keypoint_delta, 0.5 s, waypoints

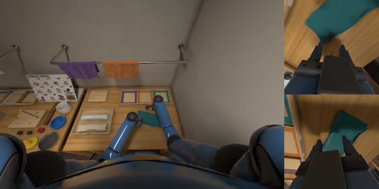R 125 839 403, 1 100 0, 40 0 -92, 67. L -29 827 310, 17 96 23, 50 12 -86, 56. Base. Camera 903, 0 80 59, 100 0 0

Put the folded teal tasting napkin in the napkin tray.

R483505514479500477520500522 L533517473524485556493486519 B500500500
